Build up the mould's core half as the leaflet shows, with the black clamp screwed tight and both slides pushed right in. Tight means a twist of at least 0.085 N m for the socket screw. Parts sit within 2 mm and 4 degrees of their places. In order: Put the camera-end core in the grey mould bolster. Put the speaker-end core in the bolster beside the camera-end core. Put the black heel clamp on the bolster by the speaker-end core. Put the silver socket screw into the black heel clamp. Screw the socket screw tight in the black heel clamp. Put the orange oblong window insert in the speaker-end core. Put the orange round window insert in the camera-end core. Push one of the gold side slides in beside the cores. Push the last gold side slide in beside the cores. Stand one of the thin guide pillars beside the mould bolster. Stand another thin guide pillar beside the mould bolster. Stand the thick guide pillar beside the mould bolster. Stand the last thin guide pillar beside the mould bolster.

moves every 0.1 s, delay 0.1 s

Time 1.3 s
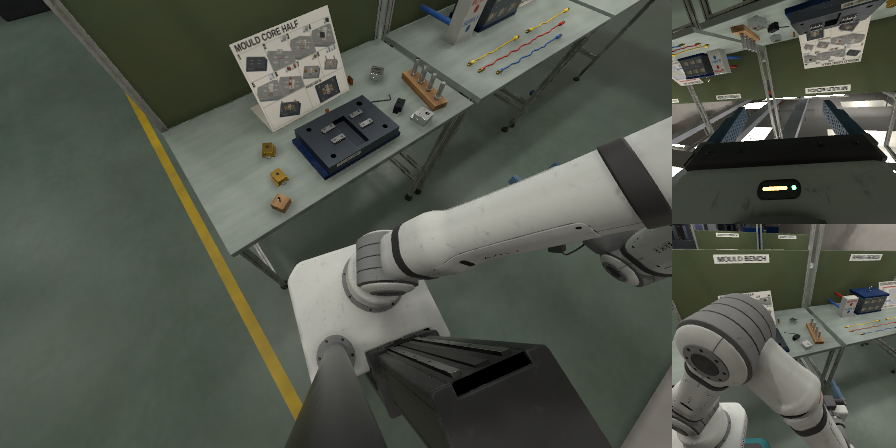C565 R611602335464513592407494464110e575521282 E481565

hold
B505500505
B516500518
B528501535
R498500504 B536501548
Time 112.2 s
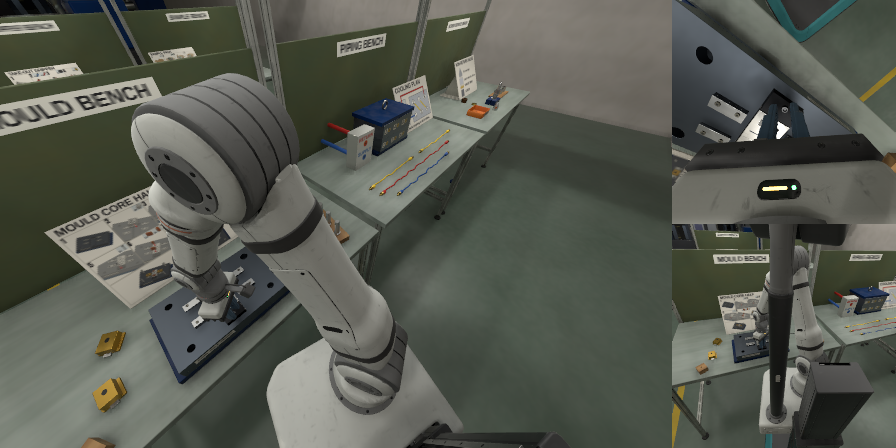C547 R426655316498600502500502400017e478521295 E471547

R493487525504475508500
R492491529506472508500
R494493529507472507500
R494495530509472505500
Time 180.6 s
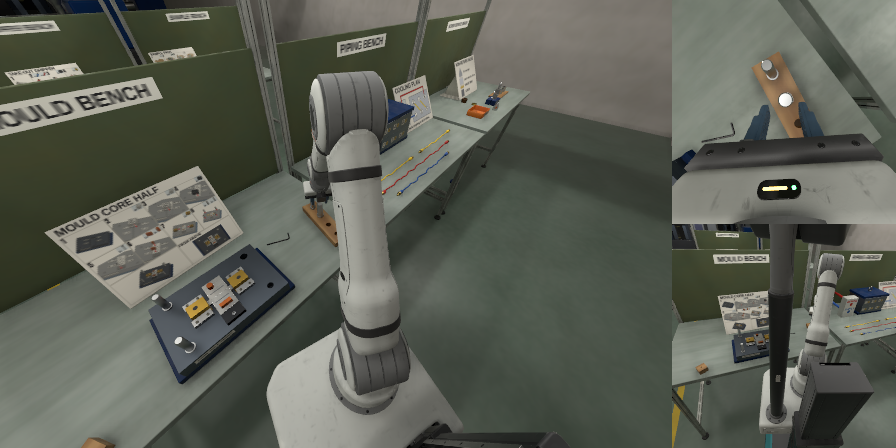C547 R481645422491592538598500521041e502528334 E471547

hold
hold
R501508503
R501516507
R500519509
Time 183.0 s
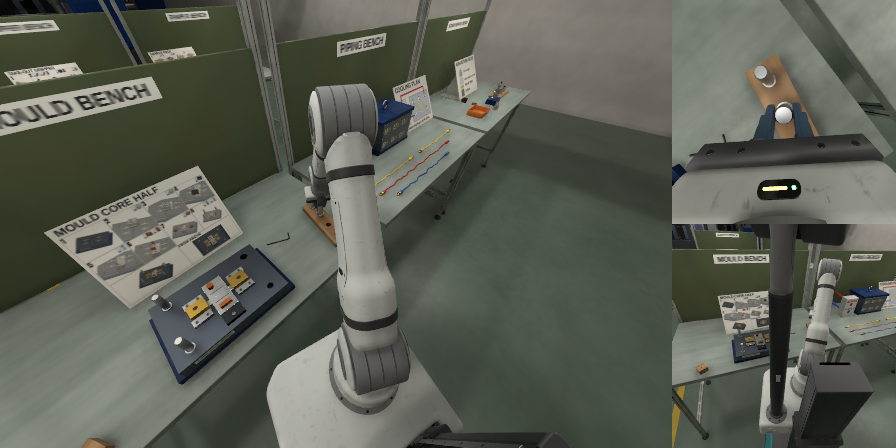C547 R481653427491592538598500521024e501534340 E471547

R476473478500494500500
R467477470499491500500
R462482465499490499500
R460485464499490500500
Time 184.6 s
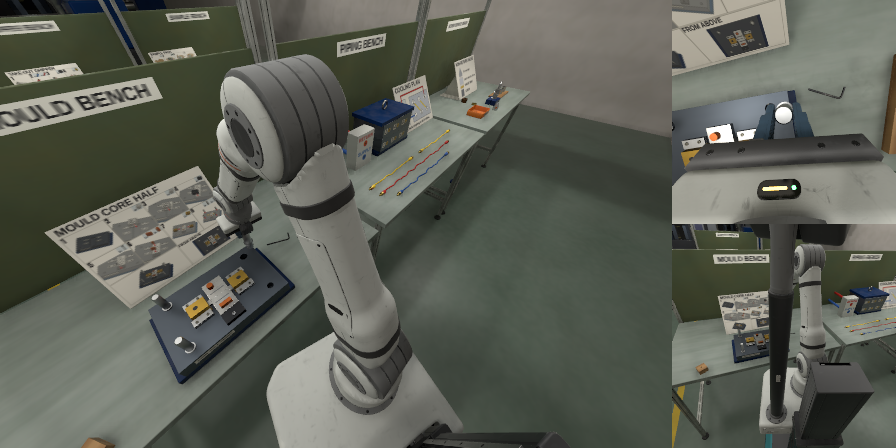C547 R421637371474592529574500567024e486521308 E471547

R492510492
R498503498500499500500
hold
hold
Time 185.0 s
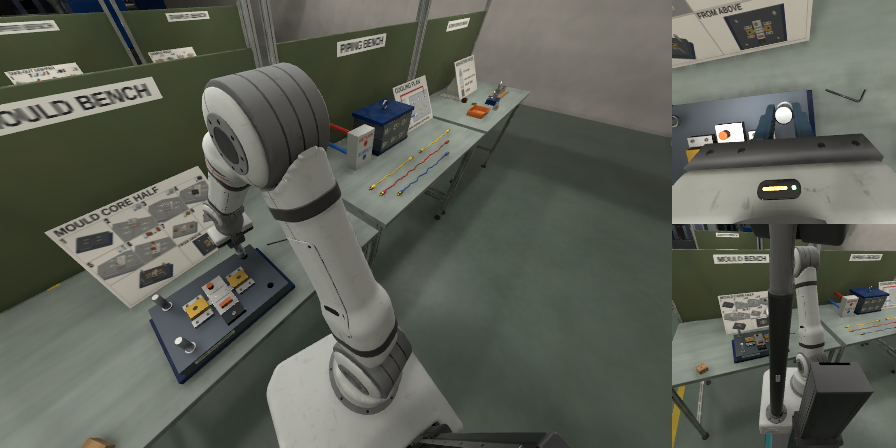C547 R416642367472592527571500571024e482522308 E471547

R500499500
hold
hold
R500503500
R501506501
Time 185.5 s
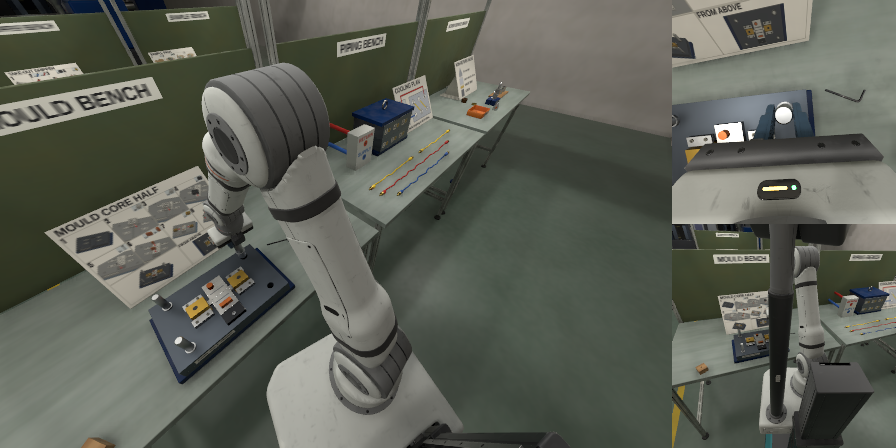C547 R416642367472592528571500571024e482522308 E471547

R501508501
R501508501
R500509500
R500510500
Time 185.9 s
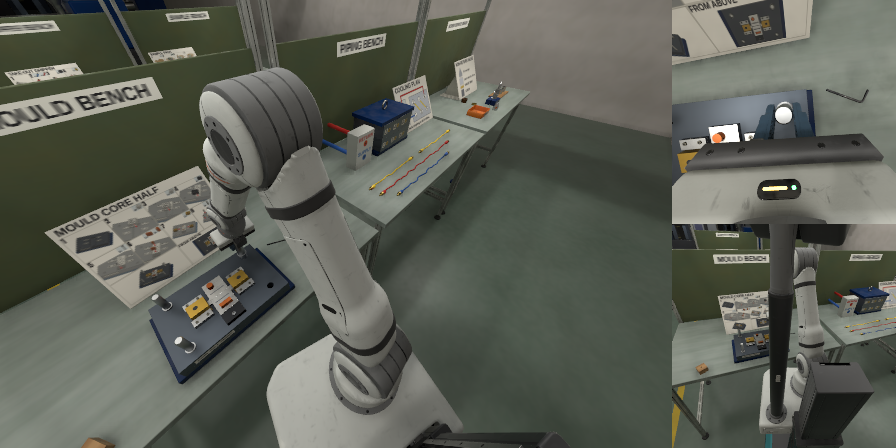C547 R416646367472592527570500571024e480523310 E471547

R500509500
R500507500
R500503500
hold
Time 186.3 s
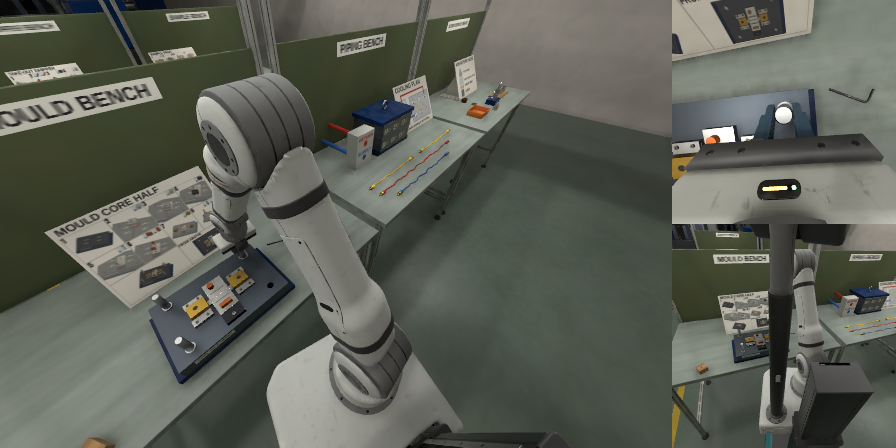C547 R416650367472592528571500571024e478525312 E471547

hold
R500501500500500500512
hold
hold
hold
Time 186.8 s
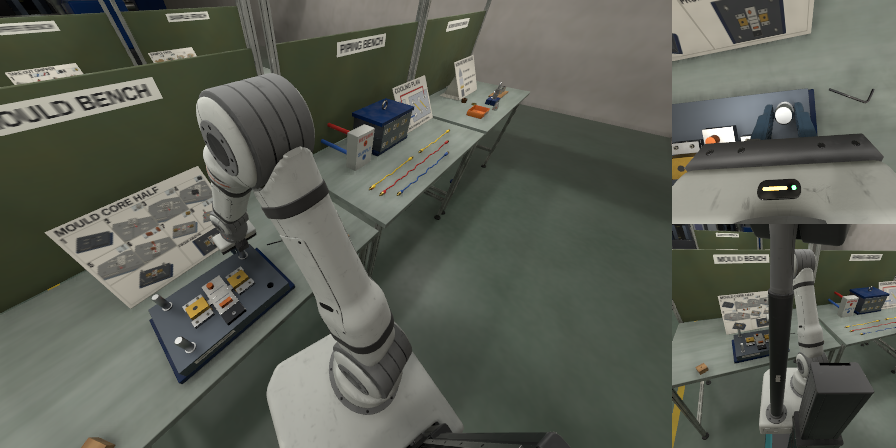C547 R416650367472592528570500571034e478525312 E471547

hold
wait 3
R503490497
R506480494
R511474496500501500500
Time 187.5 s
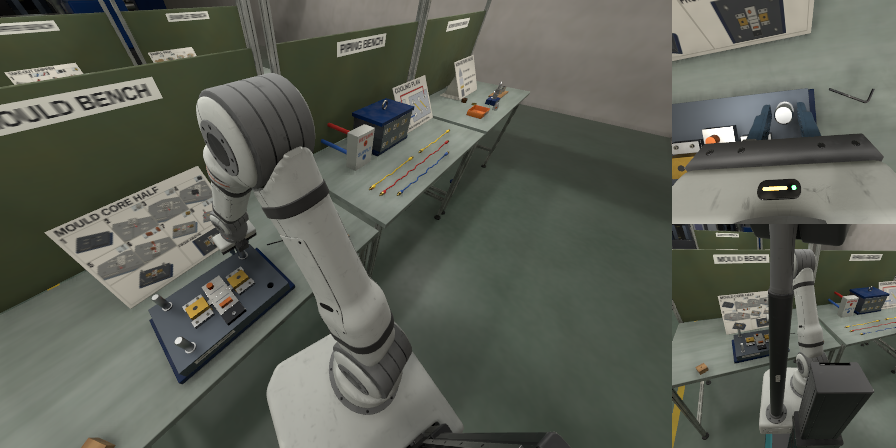C547 R417649367472592528571500571036e479524311 E471547

R516474502499502500500
R524478517499504500500
R532483532499506500500
R536489541500508500500
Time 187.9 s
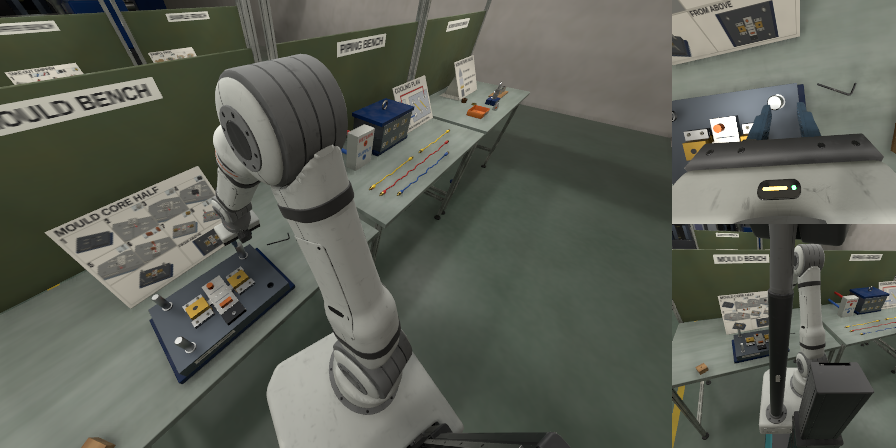C547 R423638369473592528573501569036e488520307 E471547

R537493544501509500500
R536495545502509499500
R535497546502508499500
R535500547502508499500
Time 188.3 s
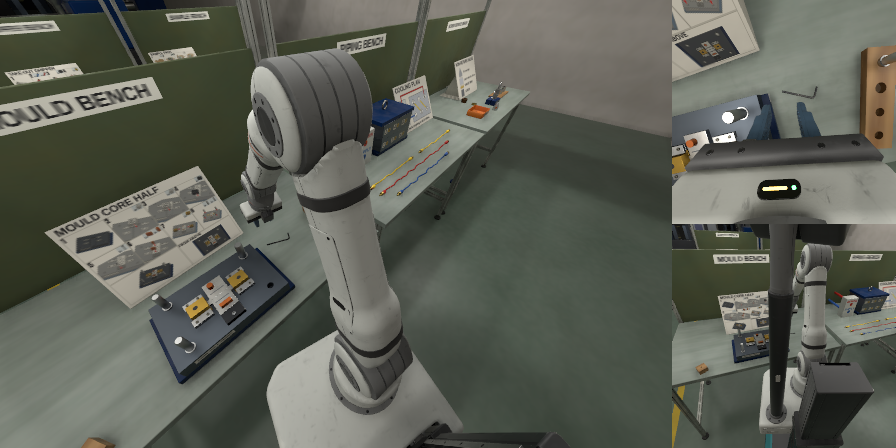C547 R438634387476592532580500559036e493520312 E471547

R535502547502509499500
R534503546501509499500
R533504546500508499500
R533507546498508499500
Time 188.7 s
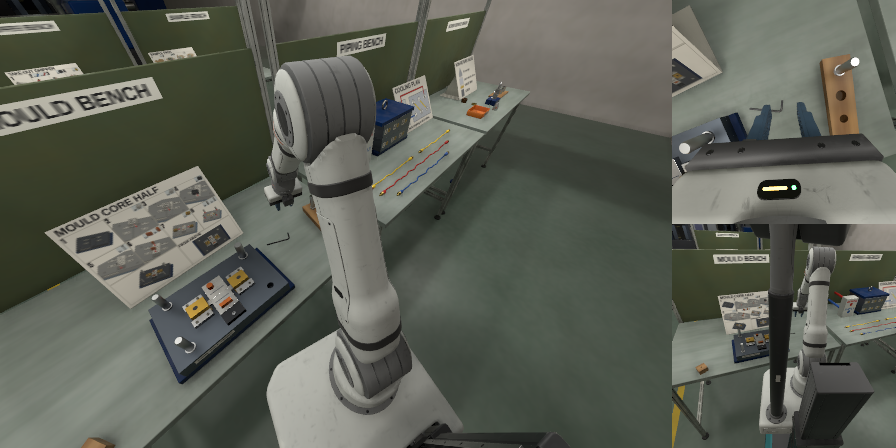C547 R453635407481592536587499549036e495523321 E471547

R533509546496508498500
R531513545494507498500
R528516542493507498500
R521518532494505498500
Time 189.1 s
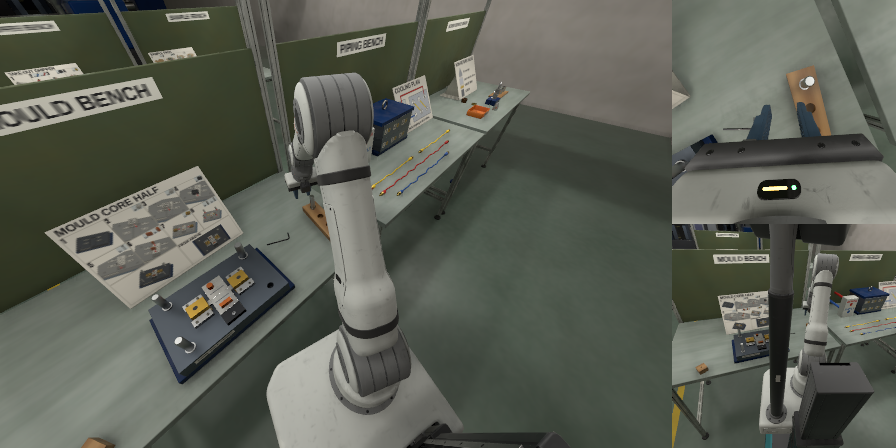C547 R466639426487594532592499540036e497530335 E471547

R513518522496503499500
R505511510
R502504503500501499500
hold
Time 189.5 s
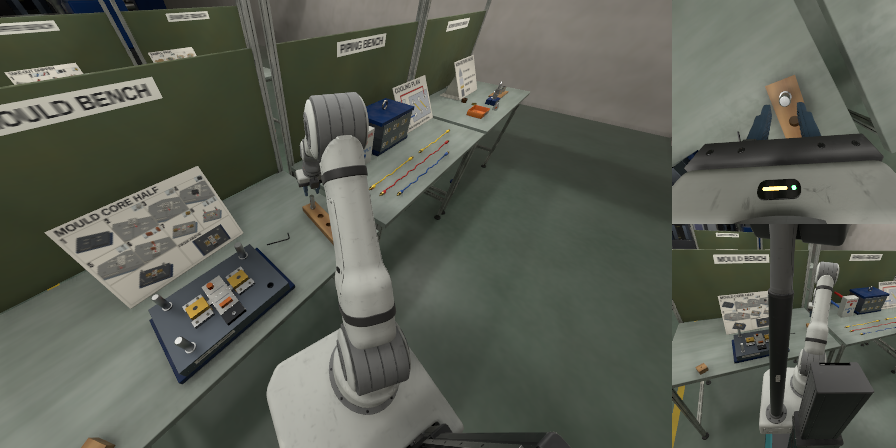C547 R473646436490596526594500535036e498538346 E471547

hold
hold
hold
hold
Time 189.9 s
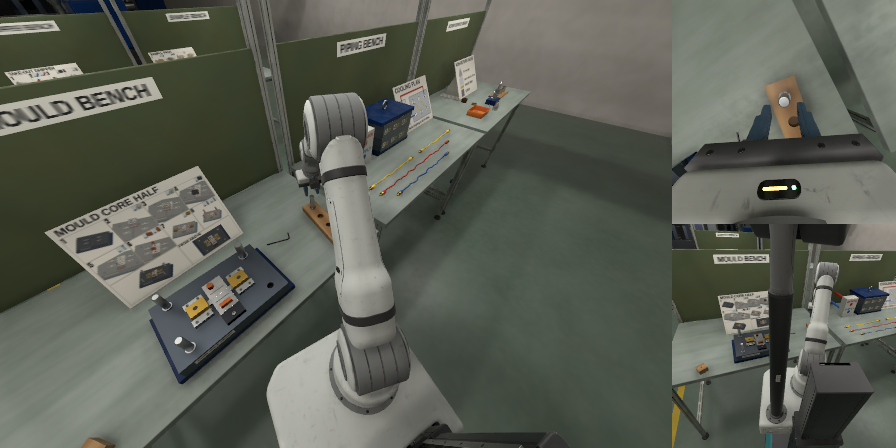C547 R473646436491596526594499534036e498538346 E471547

hold
R499508502
R499516504
R499519505
R499516504
